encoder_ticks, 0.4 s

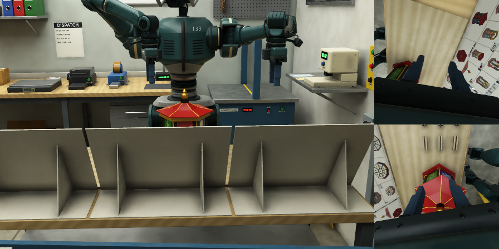R joints 132 27 -128 103 -56 70 133, 442 -129 331, 1 0 -100, -97 -23 0, 50. L joints 105 41 -98 64 -81 96 -64, 570 318 341, -1 0 -100, 100 4 -1, 51. Torso joints 499. Base. Camera 2002 -12 597, -96 1 -28, 2 100 -1
3546,2359,589,3216,1410,2840,3566,50,3239,2514,931,2781,1131,3145,1316,51,499,0,0,2048

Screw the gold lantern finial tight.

3518,2553,629,3220,1312,2957,3448,50,3239,2514,931,2780,1131,3146,1315,51,498,0,0,2048
